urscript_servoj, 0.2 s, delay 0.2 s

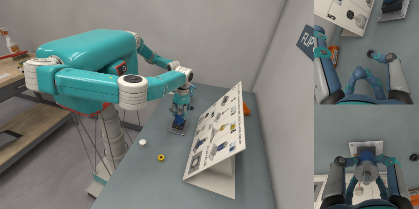R joints 89 7 -81 70 -92 81 -147, 425 80 955, 0 0 -100, 68 73 1, 44, tips 0 -28 123, 28 0 123, 0 29 122, -29 0 123. L joints -7 55 -11 130 -132 48 -84, 402 296 927, 65 -42 -64, -53 -85 1, 36, tips 0 25 123, 98 0 106, 0 -25 124, 17 0 79. Torso joints 505. Base. Camera 611 -556 1481, -36 73 -58, 90 44 0
servoj([1.5501, 0.1163, -1.4071, 1.2134, -1.6088, 1.4183, -2.5666]) # right
rq_move(166) # right
set_thumb([0.000, -0.028, 0.123]) # right
set_index([0.028, 0.000, 0.123]) # right
set_middle([0.000, 0.029, 0.122]) # right
set_ring([-0.029, 0.000, 0.123]) # right
servoj([-0.1178, 0.9649, -0.1981, 2.2652, -2.3034, 0.8360, -1.4685]) # left
rq_move(182) # left
set_thumb([0.000, 0.025, 0.123]) # left
set_index([0.098, 0.000, 0.106]) # left
set_middle([0.000, -0.025, 0.124]) # left
set_ring([0.017, 0.000, 0.079]) # left
set_torso([0.505])
set_base([0.000, 0.000, 0.0000])

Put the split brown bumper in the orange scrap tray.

servoj([1.5611, 0.1169, -1.4057, 1.2172, -1.6059, 1.4255, -2.6481]) # right
rq_move(196) # right
set_thumb([0.000, -0.016, 0.118]) # right
set_index([0.010, 0.000, 0.115]) # right
set_middle([0.000, 0.012, 0.116]) # right
set_ring([-0.010, 0.000, 0.116]) # right
rq_move(181) # left
set_ring([0.017, 0.000, 0.080]) # left
